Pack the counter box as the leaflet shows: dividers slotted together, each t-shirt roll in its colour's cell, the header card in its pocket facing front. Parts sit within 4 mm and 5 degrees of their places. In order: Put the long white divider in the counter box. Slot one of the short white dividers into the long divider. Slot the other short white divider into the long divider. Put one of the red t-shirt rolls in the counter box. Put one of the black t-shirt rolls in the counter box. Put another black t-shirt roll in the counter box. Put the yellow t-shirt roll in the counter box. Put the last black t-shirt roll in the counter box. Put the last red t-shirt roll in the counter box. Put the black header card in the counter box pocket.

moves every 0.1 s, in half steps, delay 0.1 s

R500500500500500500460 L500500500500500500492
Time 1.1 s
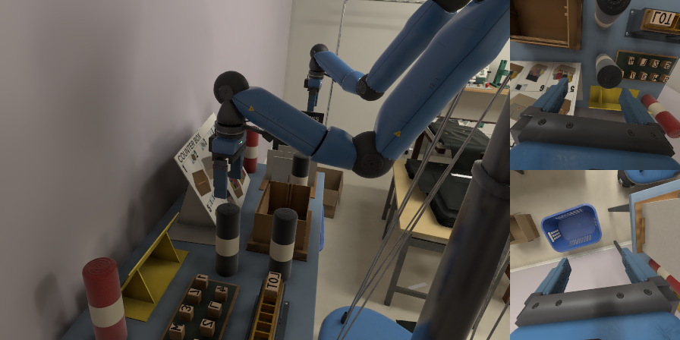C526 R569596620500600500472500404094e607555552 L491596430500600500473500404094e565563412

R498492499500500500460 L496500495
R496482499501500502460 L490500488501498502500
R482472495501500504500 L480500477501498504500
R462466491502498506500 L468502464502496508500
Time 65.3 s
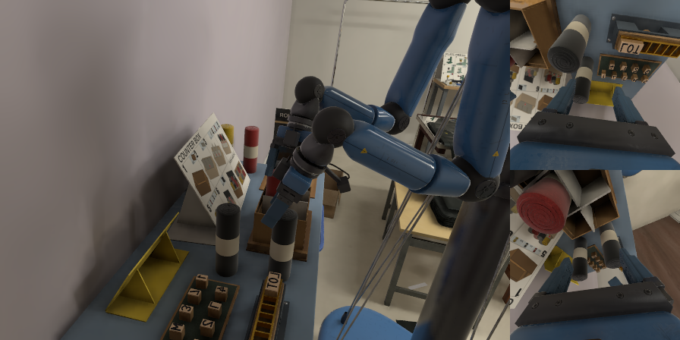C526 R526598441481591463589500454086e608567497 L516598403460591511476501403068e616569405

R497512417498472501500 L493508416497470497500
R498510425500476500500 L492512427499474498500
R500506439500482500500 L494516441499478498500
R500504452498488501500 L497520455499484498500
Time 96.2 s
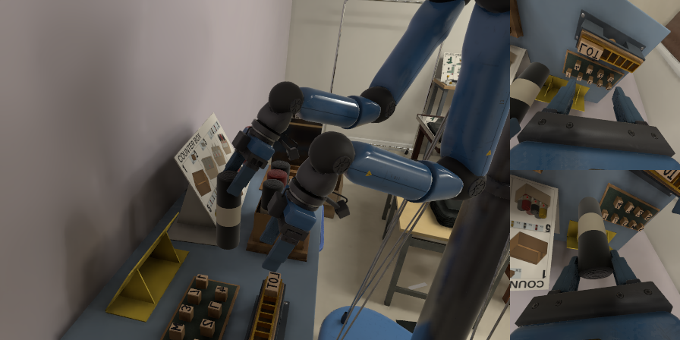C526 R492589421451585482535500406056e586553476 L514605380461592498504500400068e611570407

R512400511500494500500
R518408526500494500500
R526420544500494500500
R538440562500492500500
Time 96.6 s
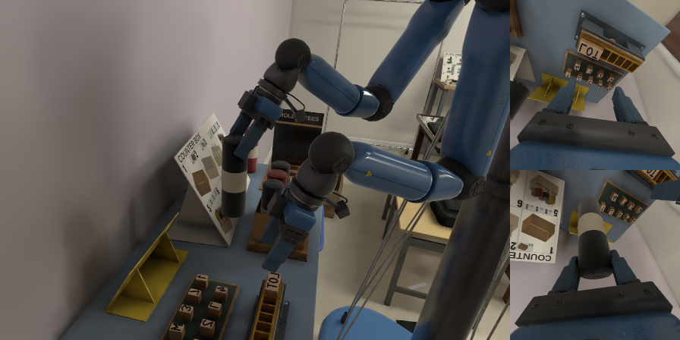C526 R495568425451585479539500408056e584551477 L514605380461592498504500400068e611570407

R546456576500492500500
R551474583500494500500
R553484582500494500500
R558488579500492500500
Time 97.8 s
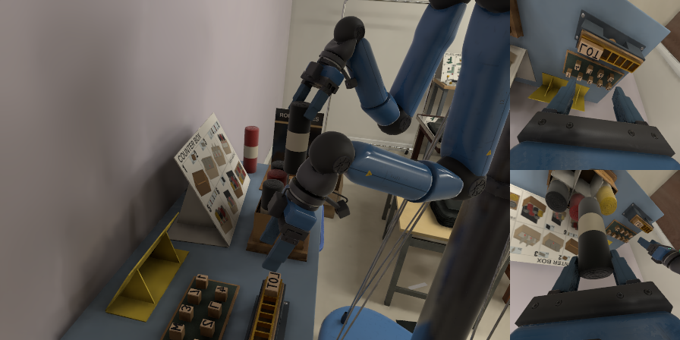C526 R535560462454585472552500415056e610568499 L514605380461592498504500400068e611570407

R521564506500496500500
R510558505500496500500
R506546505
R502532501
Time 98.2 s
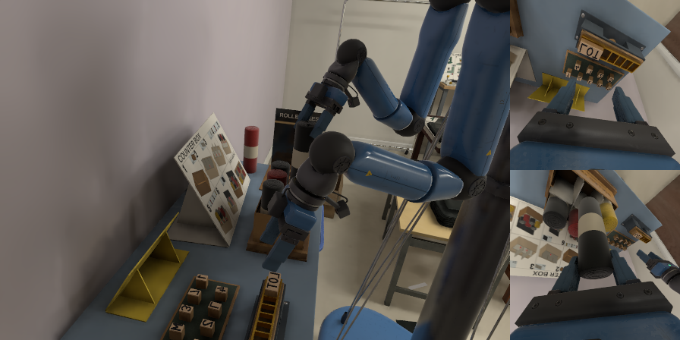C526 R539573463456585471555500416056e624570504 L514605381461592498504500400068e611570407

R502520501
hold
R500500500
hold
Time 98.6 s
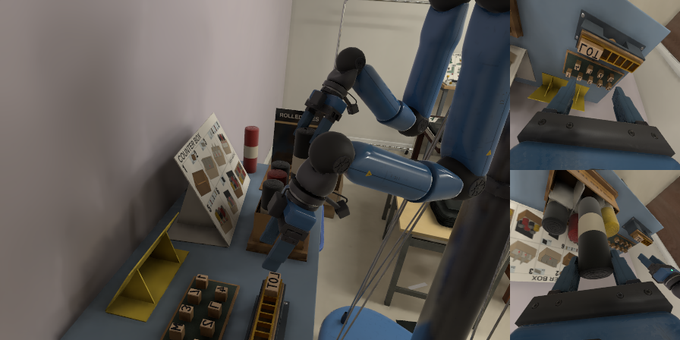C526 R539577463456585471555500416056e627571506 L514605380461592498504500400068e611570407

hold
R500508500
R500518500
R500524500
R500526500
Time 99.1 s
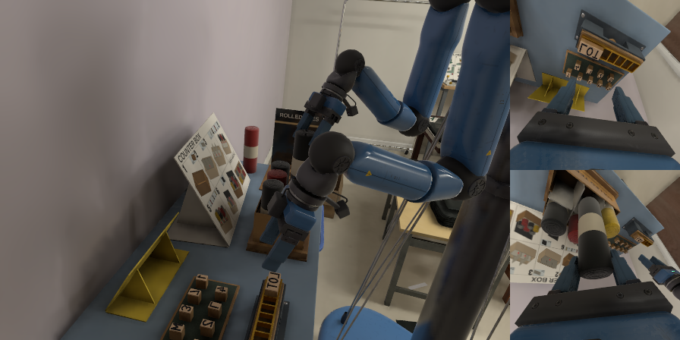C526 R539579463456585471555500416056e628571506 L514605380461592498504500400068e611570407

R500534500
R501544502
R502556501
R502566499
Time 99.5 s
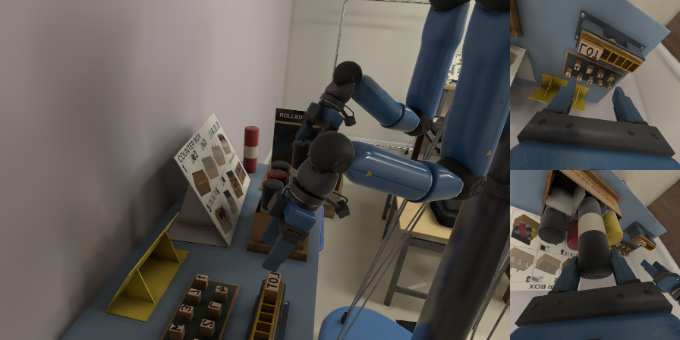C526 R539587463456585471555500416056e632571508 L514605380461592498504500400068e611570407

R502568499
R500564500
R500556500
R501544502
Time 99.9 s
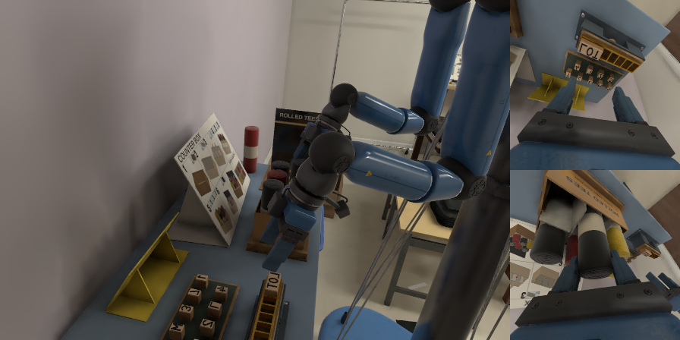C526 R539601463456585471555500416056e637570510 L514605380461592498504500400068e611570407

R501532502
R501522502
R500514500
R502508499
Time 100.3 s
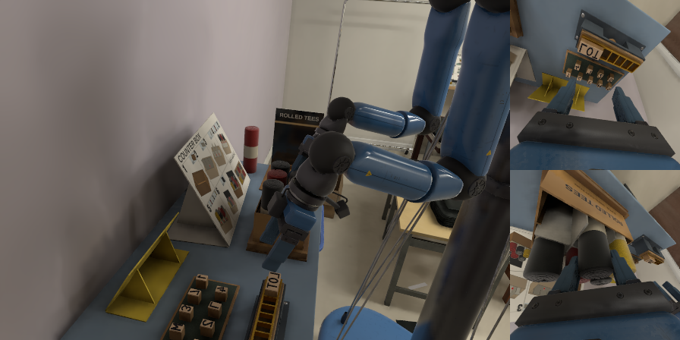C526 R539609464456585471555500416056e638570510 L514605380461592498504500400068e611570407

R502504499
R502504499
hold
hold
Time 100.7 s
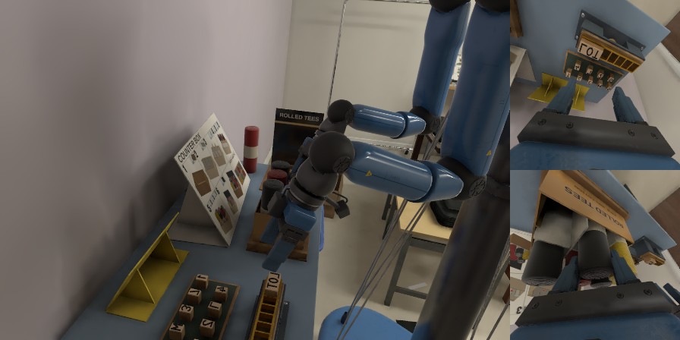C526 R539611463456585471555500416056e639570510 L514605380461592498504500400068e611570407

R500498500
hold
hold
hold
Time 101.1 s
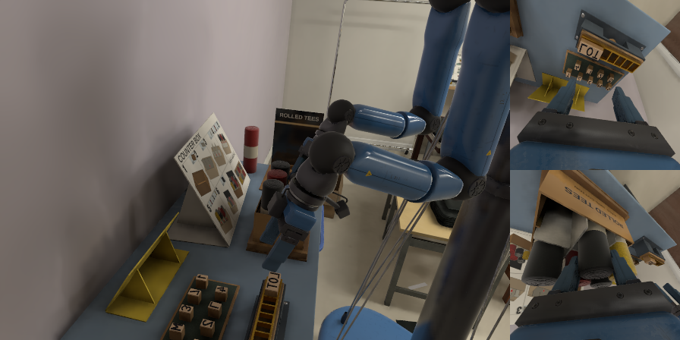C526 R539611463456585471555500416056e639570510 L514605380461592498504500400068e611570407

R500500500500500500515
R500500500500500500513
hold
hold
hold
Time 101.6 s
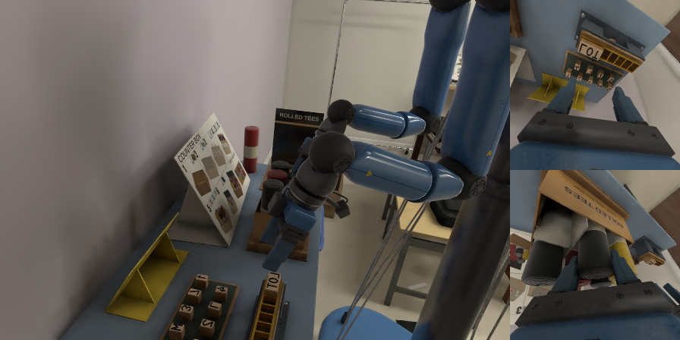C526 R539611463456585471555500416064e638570510 L514605380461592498504500400068e611570407

hold
R500496500
R502488499
R502474499
